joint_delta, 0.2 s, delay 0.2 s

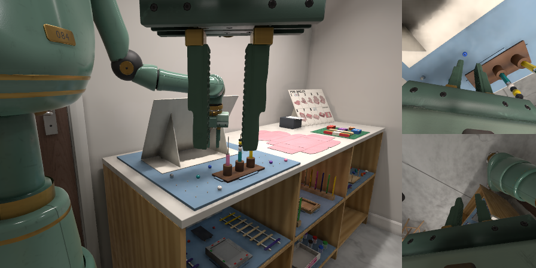R joints 23 6 -19 99 119 165 33, 416 -168 1103, 0 0 -100, -100 -8 0, 26. L joints 5 17 23 70 37 -95 95, 319 495 907, -1 10 -100, 100 4 0, 24. Torso joints 596. Base. Camera 430 -345 1142, -18 96 -23, 98 18 0

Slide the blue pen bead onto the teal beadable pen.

L507511472396464627457502 B500500500
